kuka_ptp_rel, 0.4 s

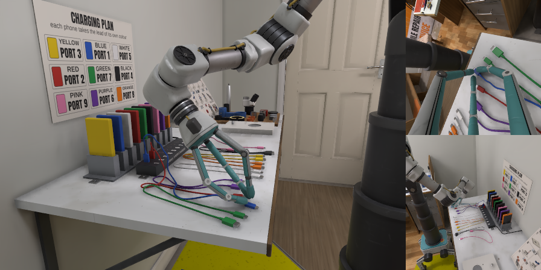R joints 37 13 -74 83 79 -96 74, 282 60 29, -66 11 -74, 73 -13 -67, 10, tips 0 -4 199, 13 7 199, -13 8 200. Torso joints 519. Base. Camera 214 562 286, 30 -92 -25, -95 -30 -2

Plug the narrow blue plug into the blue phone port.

PTP_REL {A1 -0.22, A2 -0.67, A3 -0.41, A4 -2.01, A5 -0.57, A6 0.76, A7 -1.87}
GRIP(10.4)
